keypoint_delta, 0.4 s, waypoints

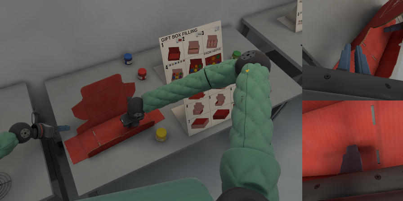R -80 1060 640, -22 97 11, 84 13 53, 0. L -376 996 581, 64 60 48, 77 -46 -44, 10. Base. Camera 1076, 3 80 61, 100 -4 0

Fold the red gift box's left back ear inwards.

R501519499501501496501501496 L502511505488504511496506494 B500500500
